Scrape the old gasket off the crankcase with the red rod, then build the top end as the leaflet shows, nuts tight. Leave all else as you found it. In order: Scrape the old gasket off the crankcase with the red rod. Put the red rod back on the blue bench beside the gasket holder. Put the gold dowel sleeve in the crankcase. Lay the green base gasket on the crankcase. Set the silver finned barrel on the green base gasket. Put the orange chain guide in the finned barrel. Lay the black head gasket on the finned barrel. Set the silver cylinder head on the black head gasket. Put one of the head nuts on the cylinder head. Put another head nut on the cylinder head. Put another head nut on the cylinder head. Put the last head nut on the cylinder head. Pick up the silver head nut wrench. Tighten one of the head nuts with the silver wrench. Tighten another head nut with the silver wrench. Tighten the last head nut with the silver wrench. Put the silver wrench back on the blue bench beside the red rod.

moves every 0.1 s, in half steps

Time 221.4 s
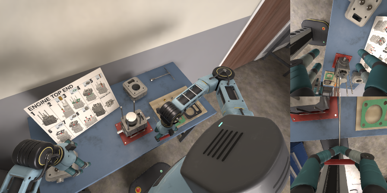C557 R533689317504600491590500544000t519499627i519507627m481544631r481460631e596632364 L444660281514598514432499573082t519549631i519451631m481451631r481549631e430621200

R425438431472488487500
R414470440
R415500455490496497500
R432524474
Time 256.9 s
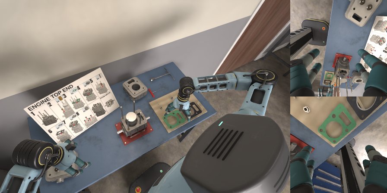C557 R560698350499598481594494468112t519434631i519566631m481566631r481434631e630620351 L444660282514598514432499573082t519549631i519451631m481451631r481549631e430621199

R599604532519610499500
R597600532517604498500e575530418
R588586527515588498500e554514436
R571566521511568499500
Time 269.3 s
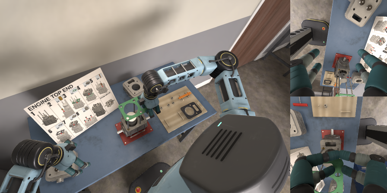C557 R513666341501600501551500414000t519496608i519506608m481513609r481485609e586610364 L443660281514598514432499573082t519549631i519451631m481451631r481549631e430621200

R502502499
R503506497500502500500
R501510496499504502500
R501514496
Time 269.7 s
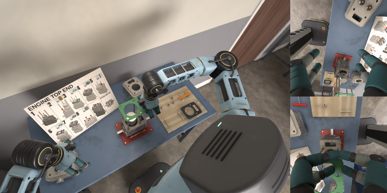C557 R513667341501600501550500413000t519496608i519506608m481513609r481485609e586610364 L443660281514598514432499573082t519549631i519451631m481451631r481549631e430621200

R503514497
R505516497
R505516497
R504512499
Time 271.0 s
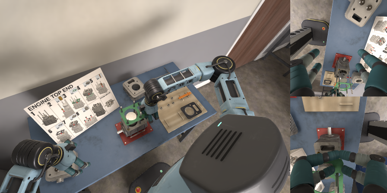C557 R513683340495600497549499413000t519496608i519506608m481513609r481485609e588618365 L443660281514598514432499573082t519549631i519451631m481451631r481549631e430621200

R505578497
R502580499501500502500
R502576499e492528500
R501568498
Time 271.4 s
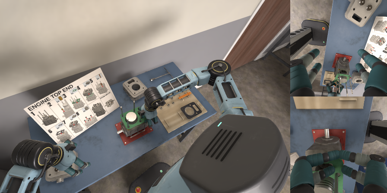C557 R513696340495600497549500413000t519496608i519506608m481513609r481485609e588624365 L443660281514598514432499573082t519549631i519451631m481451631r481549631e430621200

R502546499
R502524499
hold
Rr500515489
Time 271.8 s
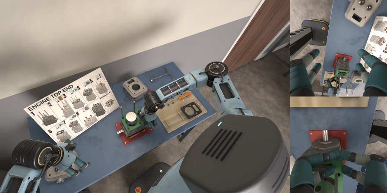C557 R513702340494600497549500413000t519496608i519506608m481513610r481485609e587626365 L443660281514598514432499573082t519549631i519451631m481451631r481549631e430621199

hold
hold
R501500502498502499500
R503498505
hold
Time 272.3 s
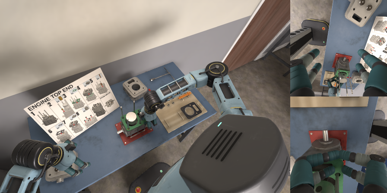C557 R513702340494600496549500413000t519496608i519506608m481513610r481485609e587626365 L443660281514598514432499573082t519549631i519451631m481451631r481549631e430621200

hold
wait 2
R502500501
R502504501
R502508499
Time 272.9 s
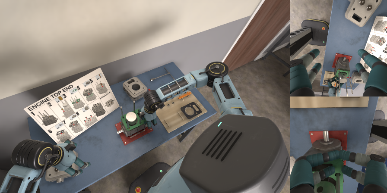C557 R513702341494600496548499413000t519496608i519506608m481513610r481485609e587626365 L443660281514598514432499573082t519549631i519451631m481451631r481549631e430621199

R502510499
R502508499
hold
R502504499
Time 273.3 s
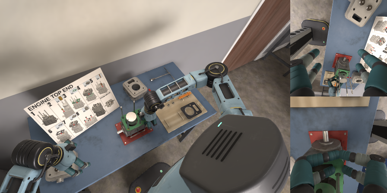C557 R513703341494600496549500413000t519496608i519506608m481513610r481485608e587627365 L443660281514598514432499573082t519549631i519451631m481451631r481549631e430621199

R502500499
hold
hold
hold
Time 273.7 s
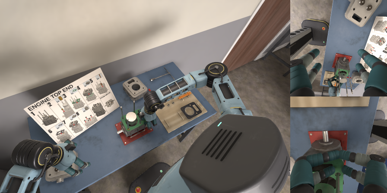C557 R513703341494600496549499413000t519496608i519506608m481513610r481485609e587627365 L443660281514598514432499573082t519549631i519451631m481451631r481549631e430621200

hold
R502498501
Rt500506495i500490491m500486489r500514490
Rt500497498i500499496m500493493r500507495
Rt500486501i500511500m500505498r500496499
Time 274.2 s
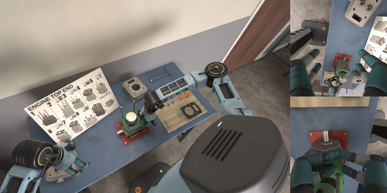C557 R513703341494600496549499413000t519494607i519507607m481513610r481485609e587627365 L443660281514598514432499573082t519549631i519451631m481451631r481549631e430621199

Rt500481502i500518502m500511500r500491501
Rt500483502m500512500r500489501
Rm500509501r500492501
Rm500504500
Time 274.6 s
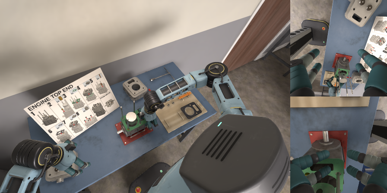C557 R513703341494600496548499413031t519476609i519523609m481524609r481476609e587627365 L443660281514598514432499573082t519549631i519451631m481451631r481549631e430621200

Rt500499500i500502500r500499500
R502492499
R504474501
R509454504
R522438512
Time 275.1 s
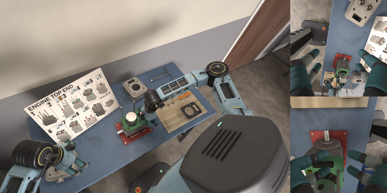C557 R513700341494600496548500413033t519475609i519524609m481525609r481475609e588625365 L443660281514598514432499573082t519549631i519451631m481451631r481549631e430621199

R531432516
R537438518
R531450514
R523472508499500498500
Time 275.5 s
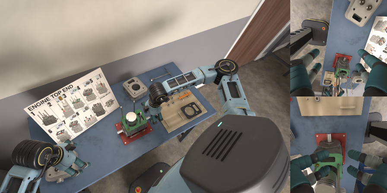C557 R518690344494600496548500412033t519475609i519524609m481525609r481475609e595621365 L443660281514598514432499573082t519549631i519451631m481451631r481549631e430621199

hold
R504496501
R502498501
hold
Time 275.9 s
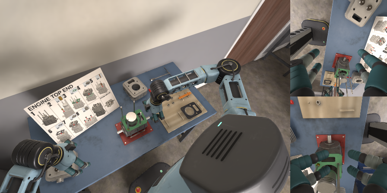C557 R519688344495600496548499413033t519475609i519524609m481525609r481475609e596621365 L443660281514598514432499573082t519549631i519451631m481451631r481549631e430621200

hold
Rt500497505i500504505m500503505r500497505
Rt500486516i500515516m500514516r500485516
Rt500472521i500530521m500530521r500470521
Rt500464517i500535518m500535518r500465518
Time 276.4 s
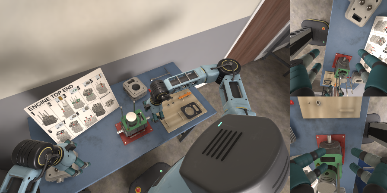C557 R520688344495600496548499413058t518462624i519536623m481536622r481464622e596621365 L443660281514598514432499573082t519549631i519451631m481451631r481549631e430621200

Rt500474508i500530509m500530509r500470509
Rt500484501
hold
Ri500502499
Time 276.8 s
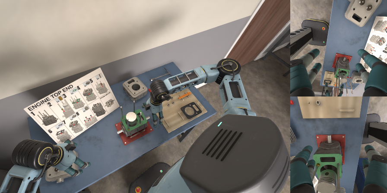C557 R520688344495600496548499413112t518434631i519566632m481566631r481434631e596621365 L443660281514598514432499573082t519549631i519451631m481451631r481549631e430621200

R502500501500498500500t500501500i500499500m500499500r500501500
R512498511502480501500t500505502i500493502m500493502r500507502
R523494529502456501500t500502500i500498500m500498500r500503500
R539490549504426499500t500504501i500494502m500494502r500506502
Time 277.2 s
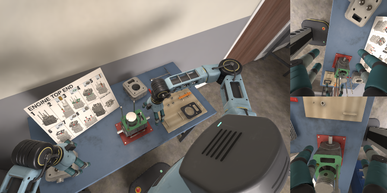C557 R521687347495600496561500420109t518437632i519562632m481562632r481438632e598621364 L443660281514598514432499573082t519549631i519451631m481451631r481549631e430621200

R553486566507402498500t500500499i500501499m500501499r500499499
R561482576509388498500t500503499i500498499m500498499r500502499e555488487
R564482581509380498500t500503499
R552486580509376498500t500504500i500498499m500498499r500502499
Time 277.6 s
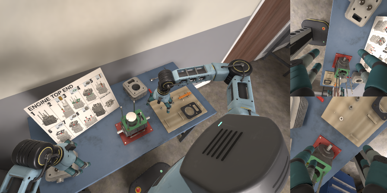C557 R531685360498600498596501472104t518440631i519560632m481560632r481440632e607619363 L443660281514598514432499573082t519549631i519451631m481451631r481549631e430621199

R536492577507376498500t500501500i500499500m500499500
R513498578504376499500t500508501i500489502m500489502r500511502
R496504580502376499500t500502501i500497501m500497501r500503501
R483510580502374501500t500510501i500485502m500485502r500514502e471502509
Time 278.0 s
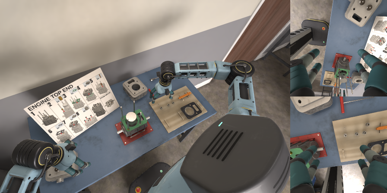C557 R533685373500600499591501541093t518445632i519555633m481555633r481446633e609620362 L443660281514598514432499573082t519549631i519451631m481451631r481549631e430621200

R479512579502374501500t500497499i500503498m500503498r500496498e464500509
R477514579502374501500t500496499i500504498m500504498e456504511
R477512581502376501500e452504510
R477510581501376502500r500496499
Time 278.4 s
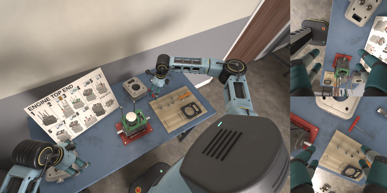C557 R529687386501600498542501591098t518442631i519557631m481557631r481443631e602620364 L443660281514598514432499573082t519549631i519451631m481451631r481549631e430621200

R477510581501376502500
R480510577501376502500m500501500
R480512575501380502500
R483512564502398501500
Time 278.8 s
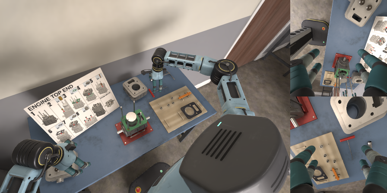C557 R526689398501600498482502598099t518442631i519557631m481558631r481442631e594622365 L443660282514598514432499573082t519549631i519451631m481451631r481549631e430621200

R488510553502418501500
R493506533502448501500
hold
hold
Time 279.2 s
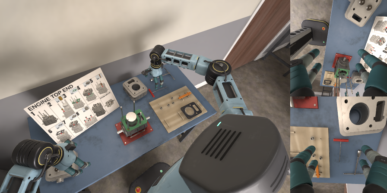C557 R524690405501600499447502585100t518442631i519557631m481558631r481442631e588623365 L443660281514598514432499573082t519549631i519451631m481451631r481549631e430621199

hold
R501500498502498501500
hold
hold
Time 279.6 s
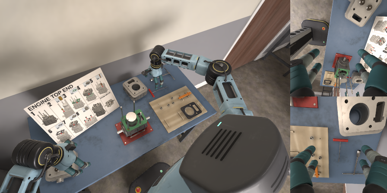C557 R524690405501600499446501584100t518442631i519557631m481558631r481442631e588624365 L443660281514598514432499573082t519549631i519451631m481451631r481549631e430621199

B502501501
R502498499 B511504505
B523509512
B534514518
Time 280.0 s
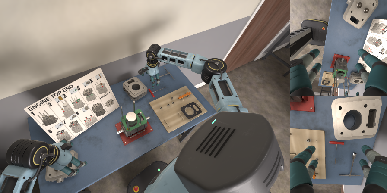C557 R516690408500600500444500583100t518442631i519557631m481558631r481442631e582624368 L438659282513598514430499572082t519549631i519451631m481451631r481549631e427621201

B541517521
B541518520
B535515517
B524510512
